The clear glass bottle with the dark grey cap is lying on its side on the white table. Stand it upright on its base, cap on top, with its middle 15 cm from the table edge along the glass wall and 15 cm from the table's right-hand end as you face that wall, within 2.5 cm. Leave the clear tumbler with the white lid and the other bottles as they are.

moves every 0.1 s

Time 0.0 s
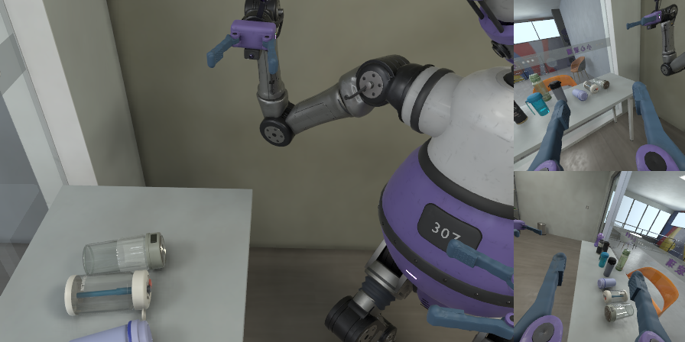C539 R492595440481507402402498519100e515670504 L559625344413507548548494588100e675661304

hold
R496506497501503499500
R490516493503507497497
R485525490505511495500
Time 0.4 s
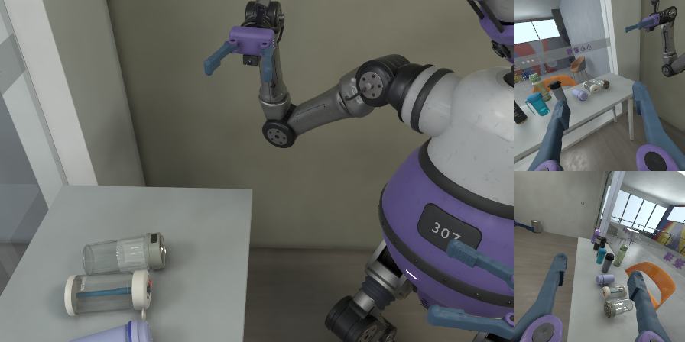C539 R489600438474511404403500526097e517671504 L559625344413507548548494588100e675661304

R482531488506514494500
R481534486506515493500
R481535486506515493500
R480534487506516493500
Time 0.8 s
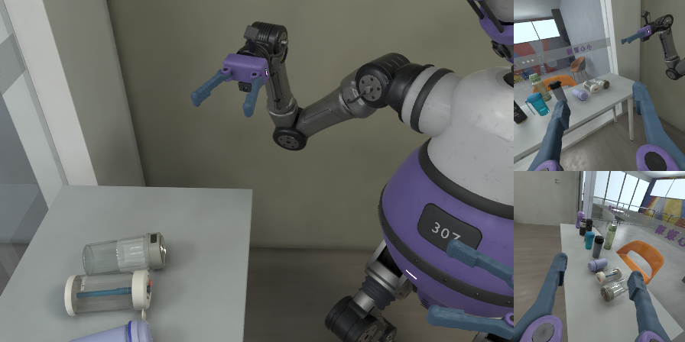C539 R480615432455523413412507547097e523675506 L559625344413507548548494588100e675661304

R480534487507516493496
R481534487507515493500
R481534487506515493495
R480535487506516493500
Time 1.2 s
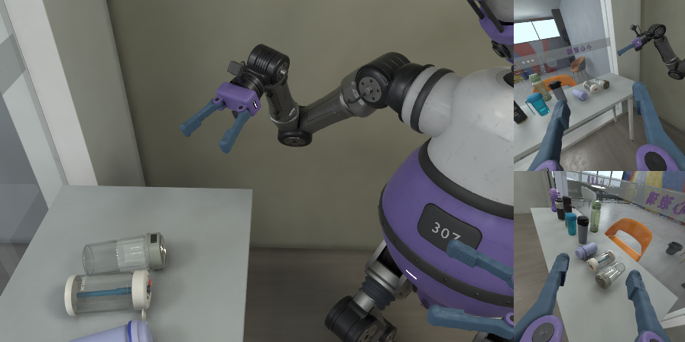C539 R471630426440536428426510567092e525675509 L559625344413507548548494588100e675661304

R481534487506516493500
R481533487507515493500
R481534488507515493497
R481534488506516493500
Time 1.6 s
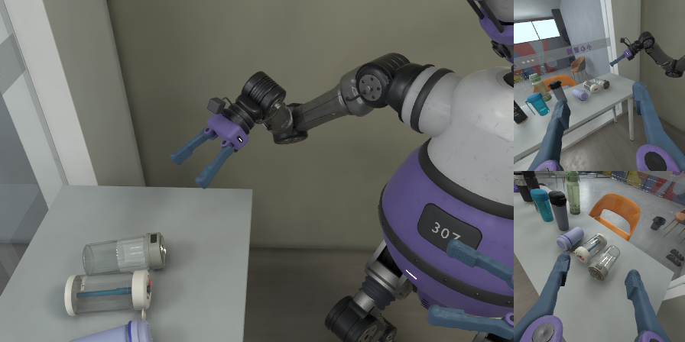C539 R463645421430549448445509583089e520672507 L559625344413507548548494588100e675661303

R481534487506515493500e485502478
R481534487507515493500
R482534487507515493497
R483533487506515494500e483494479
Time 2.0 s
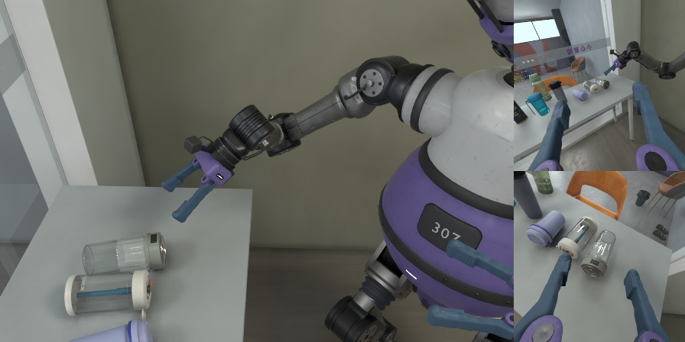C539 R455660415426561470466505594086e513673495 L559625344413507548548494588100e675661304

R483533487506514494500e475480489
R485528491505512494500e475476492
R488521493504510495500e481482492
R492513496502506497500e488488494
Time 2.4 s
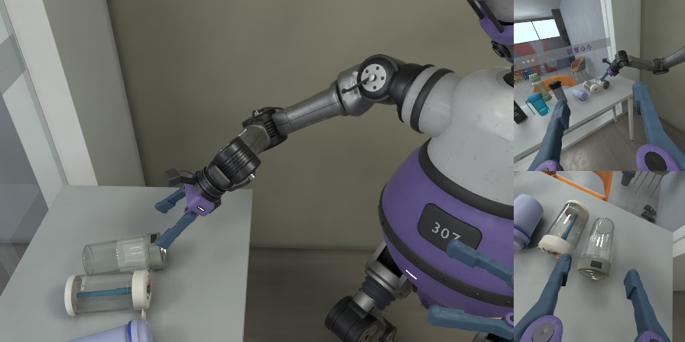C539 R449671411427568488484500599086e504665490 L559625344413507548548494588100e675661303

R495507498e494492500
R497504499e497494503
hold
hold
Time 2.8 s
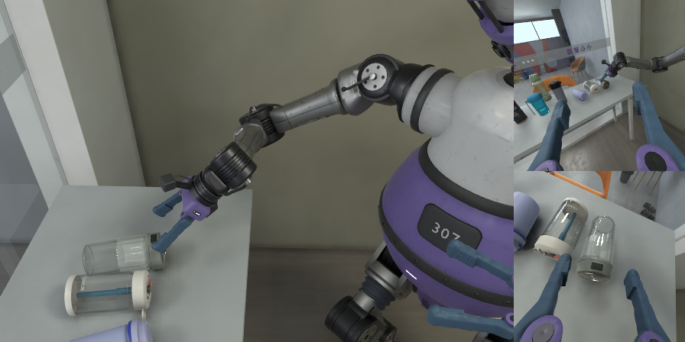C539 R448673410428568488484500599086e502663491 L559625344413507548548494588100e675661303

R499501500
R489510498e497494502
R477520496e495492501
R471526495
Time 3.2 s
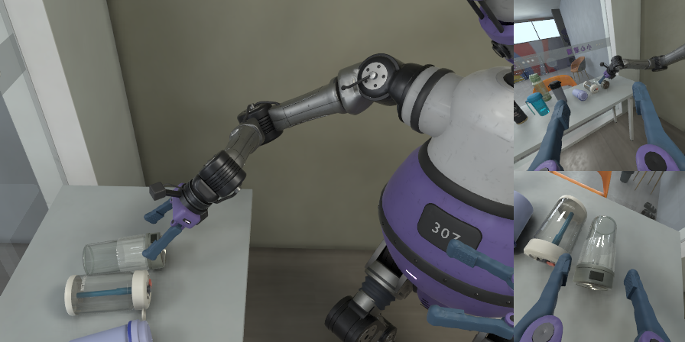C539 R441679409428568489484500599086e501661491 L559625344413507548548494588100e675661304

R470528495
R474525495
R480520496e498500494
R486513498e497497497
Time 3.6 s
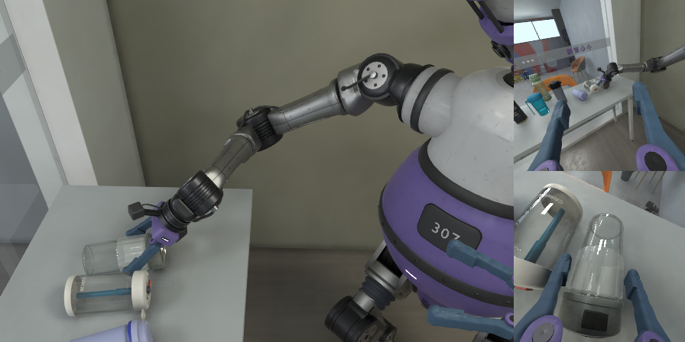C539 R430689408428568489484500599086e501662488 L559625344413507548548494588100e675661303

R490508499e498498498
R495505498
R497503499
hold
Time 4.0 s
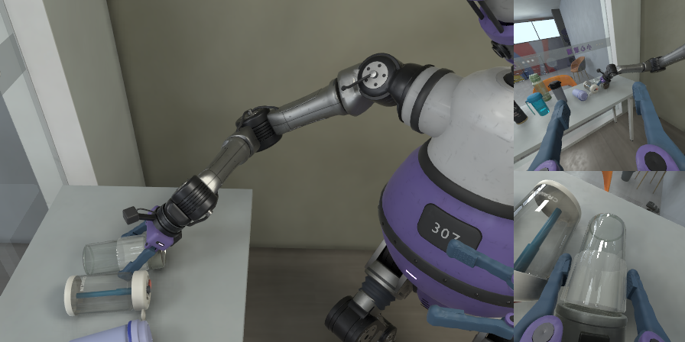C539 R428691407428568488484500599086e500662487 L559625344413507548548494588100e675661303

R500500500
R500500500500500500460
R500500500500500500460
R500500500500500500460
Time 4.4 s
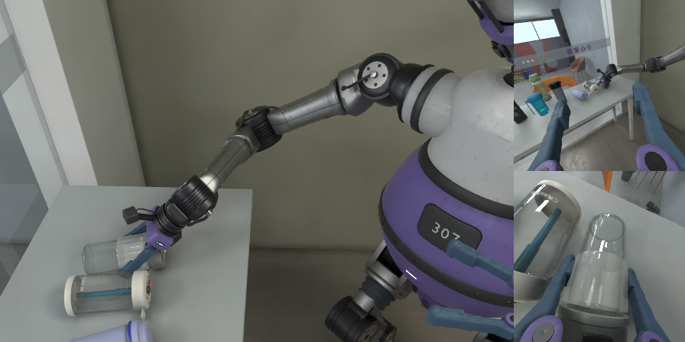C539 R428691407428568488484500599075e500662487 L559625344413507548548494588100e675661303

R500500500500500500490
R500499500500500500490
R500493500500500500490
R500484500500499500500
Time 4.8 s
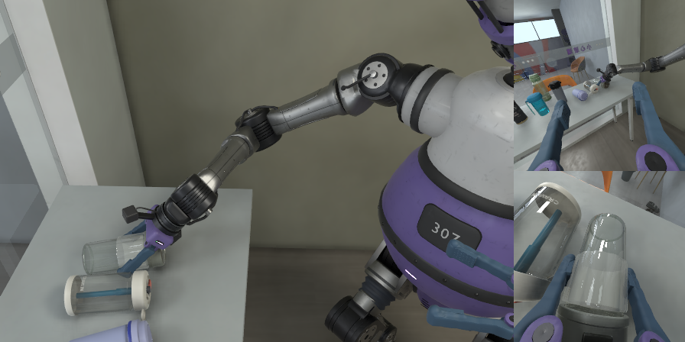C539 R428689407428568488484500599074e500662487 L559625344413507548548494588100e675661303

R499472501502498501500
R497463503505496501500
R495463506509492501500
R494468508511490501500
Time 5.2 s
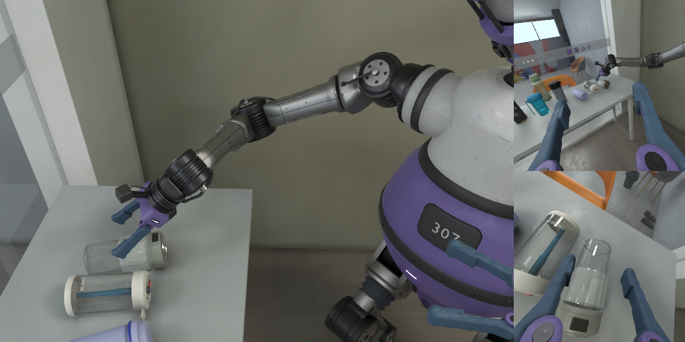C539 R427674409428568488475490596075e496656487 L559625344413507548548494588100e675661303

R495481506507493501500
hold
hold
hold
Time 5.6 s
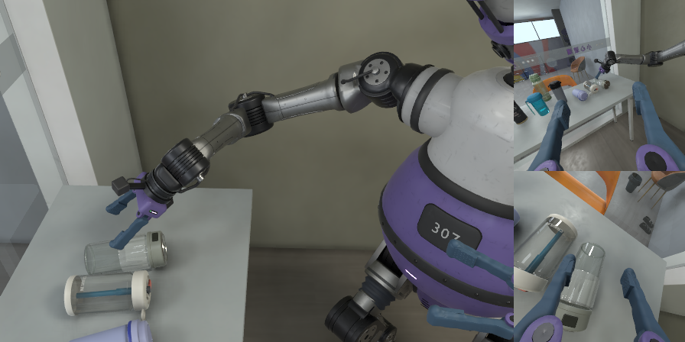C539 R426671410428568488471486595075e495653489 L559625344413507548548494588100e675661304

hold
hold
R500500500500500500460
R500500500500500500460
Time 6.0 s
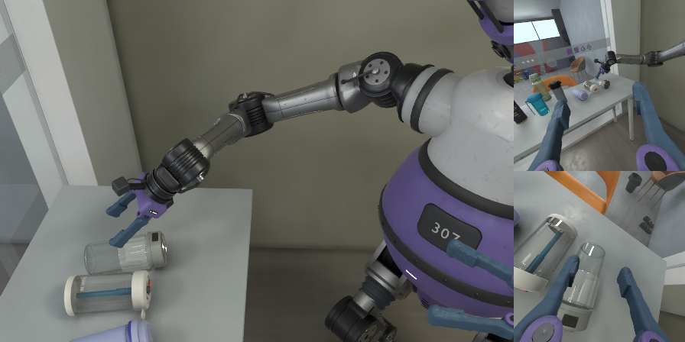C539 R426671410428568488471486595056e495653489 L559625344413507548548494588100e675661303

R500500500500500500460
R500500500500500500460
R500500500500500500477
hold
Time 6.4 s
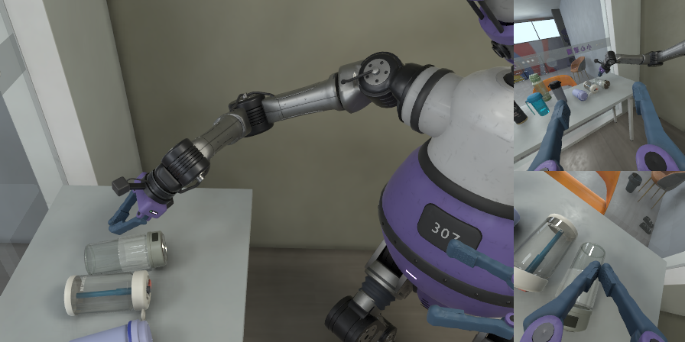C539 R426671410428568488471486595000e495653489 L559625344413507548548494588100e675661303

R501500500500500500540
R503500499498502500540
R505501498495504499540
R507502496494505498540
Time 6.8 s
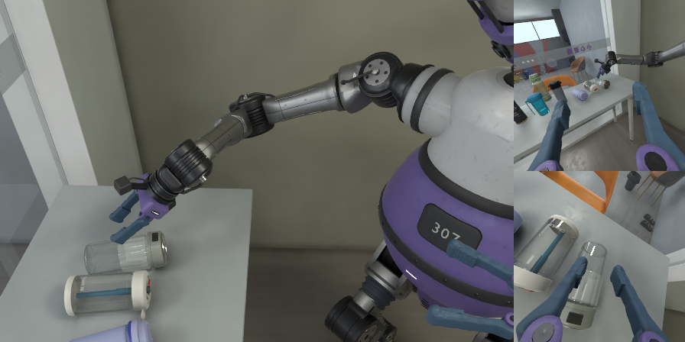C539 R427671409428568487475491596047e496654489 L559625344413507548548494588100e675661303

R508502496493506499540
R507502497493505499534
R505502497495504499500
R501502498
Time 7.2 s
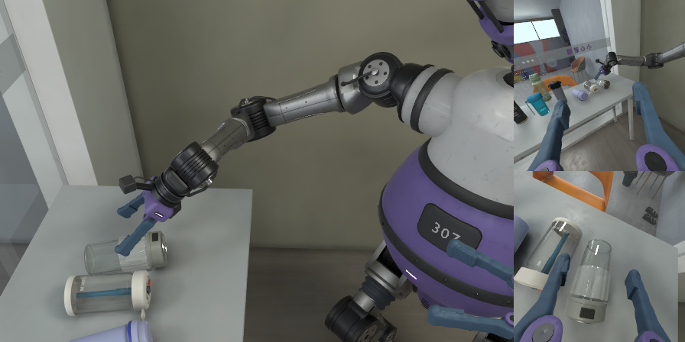C539 R430672408428568487482500598090e497656488 L559625344413507548548494588100e675661303

R498503499
hold
R499501500
hold
hold
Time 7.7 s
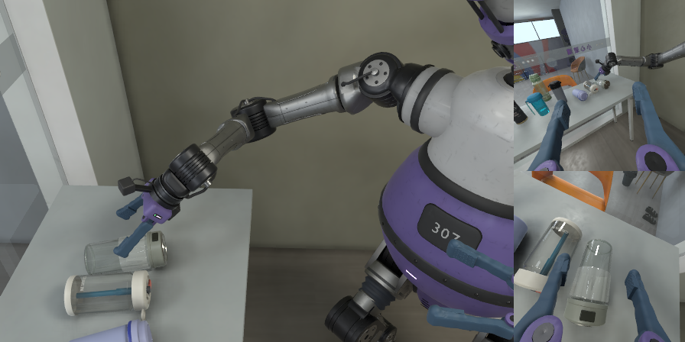C539 R429673408428568487482500598090e497656487 L559625344413507548548494588100e675661303

R500510500500501500500
R500521500
R499528499
R499528500
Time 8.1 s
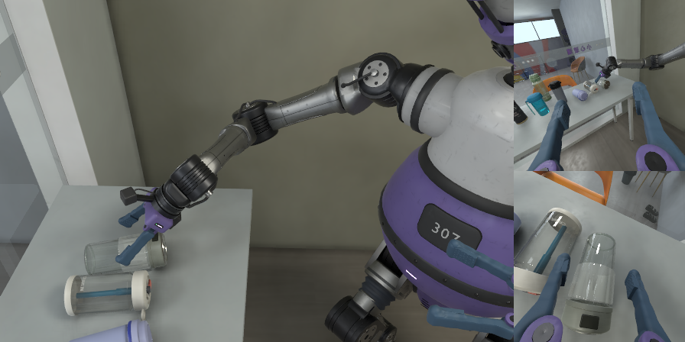C539 R429680408428568488483500598090e498659488 L559625344413507548548494588100e675661303

R500524500
R500519500
R500514500
R500510500
